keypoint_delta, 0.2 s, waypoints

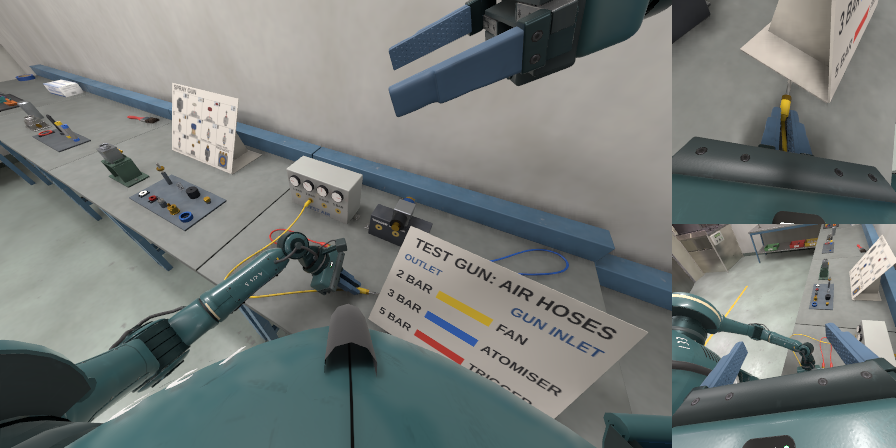R 61 52 233, -88 45 15, 15 -3 99, 110. L 51 553 285, 73 67 -16, -22 1 -97, 11. Base. Head 3 47. Camera 572, 0 73 68, 100 0 0

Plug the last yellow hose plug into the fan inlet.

R500500500500500500501500500 L500500500503500511498500489 B500500500 E500500
